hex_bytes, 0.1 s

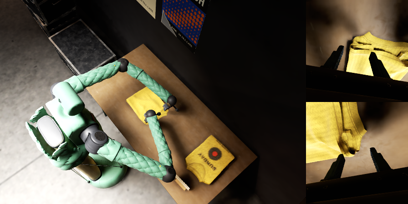R -96 2100 846, -12 98 14, 57 19 -80, 62. L 77 2091 969, -11 98 14, -83 -1 -55, 62. Base. Camera 2184, -3 90 44, 100 3 0

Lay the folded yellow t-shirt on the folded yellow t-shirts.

7FF7EF80D8008008007047F47FF8017E780D8EE6FC800800800
